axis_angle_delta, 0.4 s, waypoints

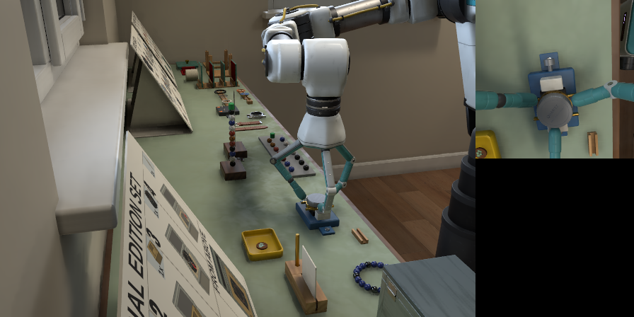R 440 153 763, 0 0 -100, -87 49 0, 44, tips 0 -29 166, 25 14 167, -24 14 167. Camera 637 915 1213, -5 -92 -40, -100 7 -2

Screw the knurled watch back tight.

position: 0.1 0.0 -0.1; rotation: 0.00 0.00 1.00 55.6; gripper: 4.5; thumb: 0.0 -0.1 0.2; index: 0.1 0.0 0.0; middle: -0.1 0.1 0.1
